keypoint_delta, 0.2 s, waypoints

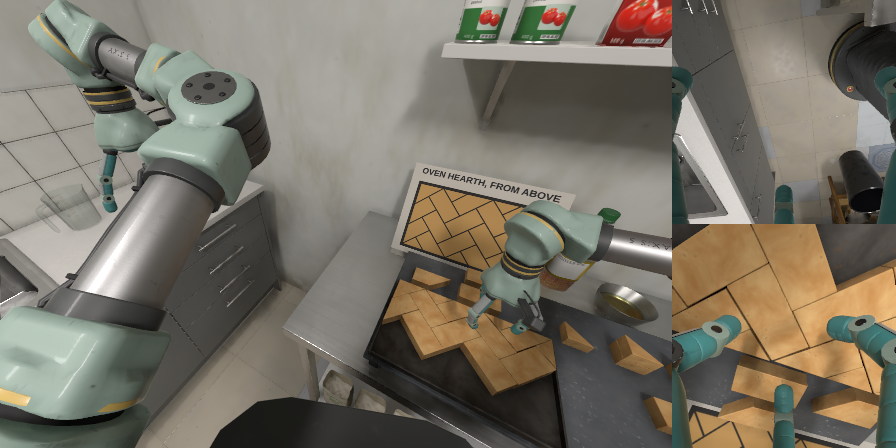R 339 486 283, 5 100 -5, -77 7 64, 75, tips 0 -46 147, 39 23 147, -39 23 146. L -364 250 430, 0 100 0, 99 0 -14, 142, tips 0 82 147, 71 -41 147, -71 -41 147. Base. Camera 630, 0 63 78, 100 0 0

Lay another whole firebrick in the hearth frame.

R508500517485501482510501519t500500500i500500500m500500500 L500500500 B500500500
